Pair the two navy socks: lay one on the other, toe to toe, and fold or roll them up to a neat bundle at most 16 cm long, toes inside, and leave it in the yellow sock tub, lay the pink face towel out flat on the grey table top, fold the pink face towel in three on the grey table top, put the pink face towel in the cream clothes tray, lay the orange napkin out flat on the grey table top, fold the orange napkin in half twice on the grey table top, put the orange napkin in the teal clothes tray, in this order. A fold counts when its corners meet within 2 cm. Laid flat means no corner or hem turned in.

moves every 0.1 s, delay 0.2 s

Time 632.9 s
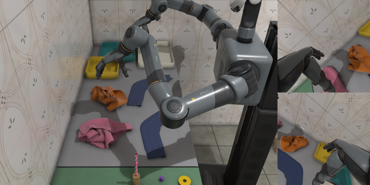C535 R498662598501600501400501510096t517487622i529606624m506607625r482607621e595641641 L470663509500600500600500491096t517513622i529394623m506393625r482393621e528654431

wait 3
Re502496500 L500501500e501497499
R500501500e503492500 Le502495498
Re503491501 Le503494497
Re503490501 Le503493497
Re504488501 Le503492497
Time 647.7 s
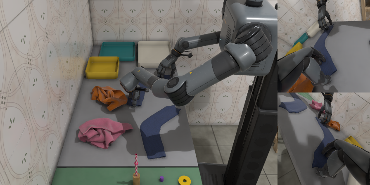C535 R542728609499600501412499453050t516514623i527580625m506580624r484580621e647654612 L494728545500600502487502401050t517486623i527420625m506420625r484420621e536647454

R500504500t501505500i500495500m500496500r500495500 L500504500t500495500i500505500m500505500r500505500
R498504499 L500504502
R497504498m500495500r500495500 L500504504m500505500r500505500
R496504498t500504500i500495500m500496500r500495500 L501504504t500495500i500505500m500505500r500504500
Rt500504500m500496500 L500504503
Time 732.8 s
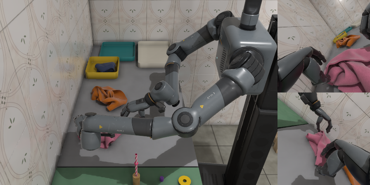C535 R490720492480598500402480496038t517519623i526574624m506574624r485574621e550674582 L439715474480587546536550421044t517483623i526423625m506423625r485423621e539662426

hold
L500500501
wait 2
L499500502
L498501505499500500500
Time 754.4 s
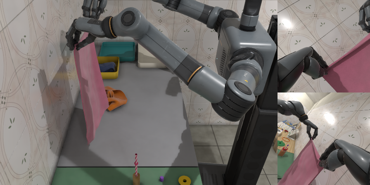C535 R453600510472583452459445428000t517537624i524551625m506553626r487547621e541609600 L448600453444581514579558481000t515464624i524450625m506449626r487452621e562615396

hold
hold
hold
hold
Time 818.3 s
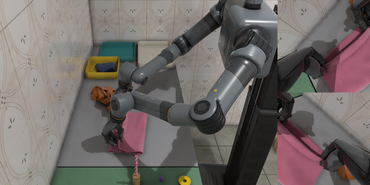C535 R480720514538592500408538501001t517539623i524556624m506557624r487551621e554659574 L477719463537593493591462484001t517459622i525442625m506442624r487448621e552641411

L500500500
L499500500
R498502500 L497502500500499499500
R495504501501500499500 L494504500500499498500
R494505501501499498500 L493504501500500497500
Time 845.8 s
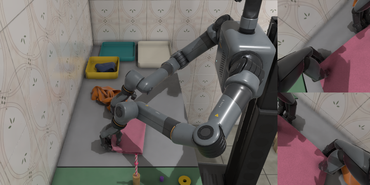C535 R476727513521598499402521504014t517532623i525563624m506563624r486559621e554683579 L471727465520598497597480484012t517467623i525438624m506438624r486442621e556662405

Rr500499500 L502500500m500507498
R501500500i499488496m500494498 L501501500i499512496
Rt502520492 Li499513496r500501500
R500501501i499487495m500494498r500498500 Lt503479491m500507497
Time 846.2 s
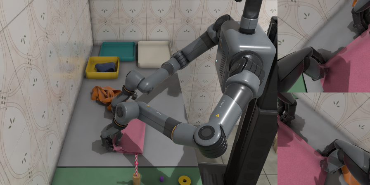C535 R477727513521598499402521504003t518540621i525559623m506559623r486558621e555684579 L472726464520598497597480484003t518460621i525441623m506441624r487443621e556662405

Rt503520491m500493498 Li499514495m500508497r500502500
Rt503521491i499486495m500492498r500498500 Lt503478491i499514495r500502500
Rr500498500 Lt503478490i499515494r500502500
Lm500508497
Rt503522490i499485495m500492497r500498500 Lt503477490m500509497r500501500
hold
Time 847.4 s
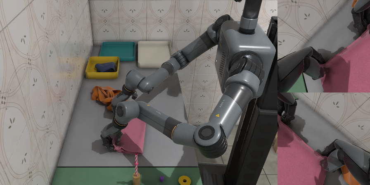C535 R477726513520598499402520504002t517540622i525558624m506558625r487554621e555684579 L472725464520598497597480484002t517460622i525442624m506442625r487447621e557661404

R503485499i499483493 L503485500t503475489i499517493r500501500
R503485499500500501500 L502486499500500502500m500510496r500501500
R502487499500500501500t503525489 L502487500
R502490500 L502489500500500501500t503474488r500501500
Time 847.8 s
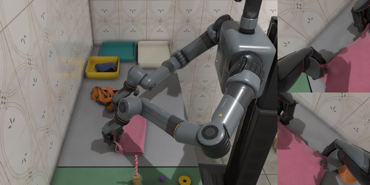C535 R478719513518598500402518505002t517540622i525558624m506558625r487552621e554683580 L474719464517599497597483484002t517460622i524442625m506443625r487448621e558659402

R501494500m500490496 L501493500
Rr500499500
hold
Rt503525488
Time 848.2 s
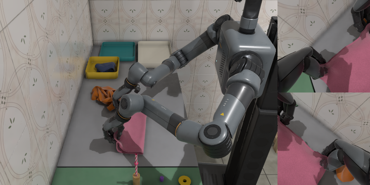C535 R479717513517599500402517505001t517540622i525558625m506558625r487552621e554683580 L474716464516599497597484484001t517460622i524442625m506443625r487449621e559657401

R501500500500500501500 L501499500
R504497499 L503497500
R507494499500500501500 L505494499500501501500
R510490500500500502500 L508489498500501502500
R512486500501499502500 L511484498500500502500
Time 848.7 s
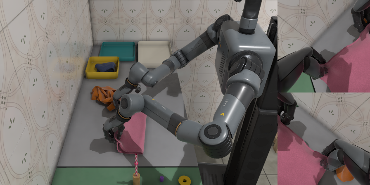C535 R480715513516599500401516505001t517540622i525558625m506558625r487551621e554683581 L475715464515599497597484483001t517460622i524442625m506443625r487449621e559657400

R513483499501499502500 L513481498500500502500
R513482499500500502500 L513481498500500502500
R513481500500500503500 L513482498501500502500
R512481500500500503500e500498505 L512481498501500502500
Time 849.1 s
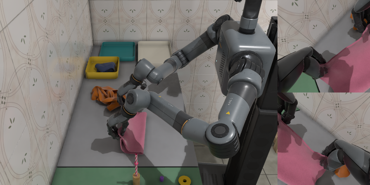C535 R486708512512599500401512504001t517540622i525558625m506558625r487551621e556684582 L481707463512599497598488483001t517460622i524442625m506443625r487449621e564652396

R512481499500500502500 L513481498500500502500
R512480499501500502500 L513481499500500502500i499518493
R512480499501500502500 L512480499501500502500
R511480499500500502500 L510479499501500502500
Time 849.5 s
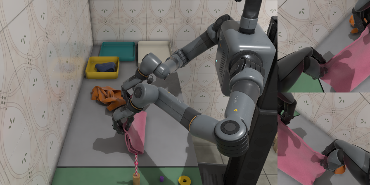C535 R491700512508600501400508504001t517540622i525558625m506558625r487551621e556684584 L486700463508600498598491483001t517460622i525442625m506443625r487449621e568646393

R507479499500500502500 L507479500500500502500m500511495r500501500e505481496
R504478499 L504479501
R503478500500500501500 L503479500500500501500
R502478500 L503479499
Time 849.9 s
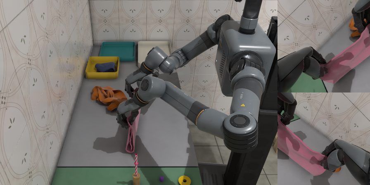C535 R494691511505600501400505504001t517540622i525558625m506558625r487551621e554682583 L489691463505600499598495483001t517460622i524442625m506443625r487449621e571638391

R502478500 L503479499
R502479500 L502479499500500501500
R501484500 L501483500
R500488500500500501500 L500489501
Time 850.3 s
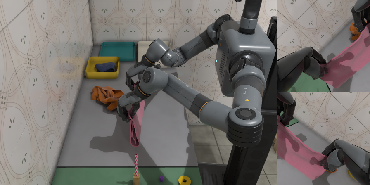C535 R495681511505600501400505504001t517541622i525559625m506558625r487551621e551680581 L490681462504600499599496483001t517460622i524442625m506443625r487450621e573632390

L500495500
hold
R500500500
hold
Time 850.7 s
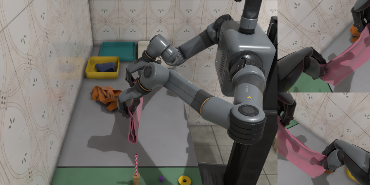C535 R495679511504600501400504504001t517541622i525559625m506558625r487551621e550679580 L490679462504600499599496483001t517460622i524442625m506443625r487450621e573630390

hold
hold
B500500498
L500499500 B500500491
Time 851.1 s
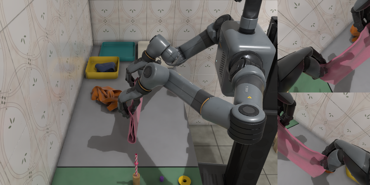C535 R495679511504600501400504504001t517541622i525559625m506558625r487551621e550679580 L490679462504600499599496483001t517460622i524442625m506443625r487450621e573631390

B500500480
Lt503474488 B500500468
R500500502 L499500502 B500500458
R500500503 L499500503500501500500 B500500449
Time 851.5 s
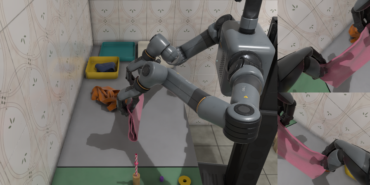C535 R495679517504600501401504509001t517541622i525559625m506558625r487551621e554679583 L488679469504600499598496478001t517460622i524442625m506443625r487450621e567630393

B500500441
B500500434
B500500429
B500500424
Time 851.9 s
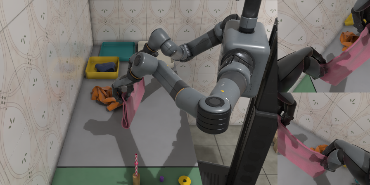C535 R497679539504600500404504526001t517541622i525558625m506558625r487551621e567679594 L482679493504600498592496461001t518460622i524442625m506443625r487450621e547631404

L501499501 B500500420
B500500419
R501499501 B500500419
B500500421
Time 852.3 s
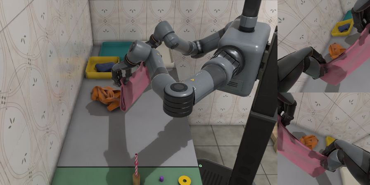C535 R507679567504600499412504548001t516541622i525558625m506558625r487551621e588679604 L481679526503600497581496441001t518460622i524442625m506443625r487450621e524631424

B500500424
B500500429
Lt502474488i498519492 B500500435
R500500499i499483493 L500500499 B500500442
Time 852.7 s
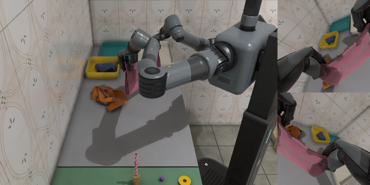C535 R523679592503600498425504566001t516541622i524558624m506558625r487551621e609679610 L488679557502600497565496424001t519460622i524442625m506444625r487450621e506631448

B500500451
B500500461
B500500471
Rm500489495 L499500498 B500500481
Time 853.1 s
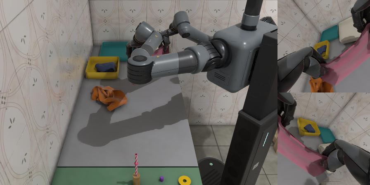C535 R536679606503600497436504577001t515541622i524558624m506558625r487551621e624679610 L497679577502600496553496415001t519460623i525442625m506444625r487450621e498631466

R499500499 B501500492
B507500499
R499499499 B520500501
B535500501
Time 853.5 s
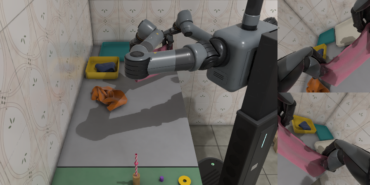C535 R539679609503600498439504579001t515541622i524558624m506558625r487551621e627679611 L498678581501600497550496414001t519460623i525441625m506444625r487450621e496631471

R497503505 B547500500
L497503505 B555500500
B558500499
B556500500
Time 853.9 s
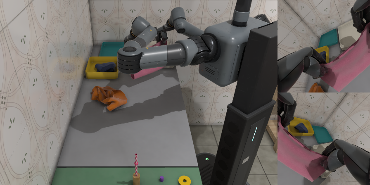C535 R527679625503600498439504579001t515541622i524558624m506558625r487551621e616679626 L487679597502600496550496414001t519460623i525441625m506444625r487450621e486630486

B550500500
B540500500
B526500500
hold
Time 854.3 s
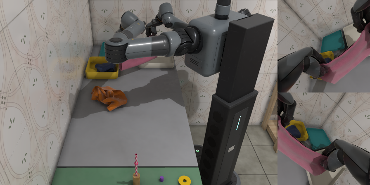C535 R515679643503600497439504579001t515541622i524558624m506558625r487551621e604679644 L475679615502600496550496414001t519460623i525441625m506444625r487450621e473630504

hold
hold
B501500500
hold
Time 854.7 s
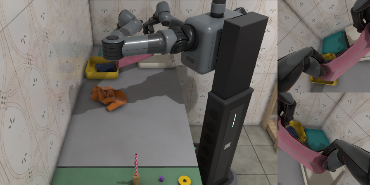C535 R514678644503600498439503579001t515541622i524558624m506558625r487551621e602679646 L474678616501600497550496414001t519460623i525441625m506444625r487450621e472630506

hold
hold
hold
hold
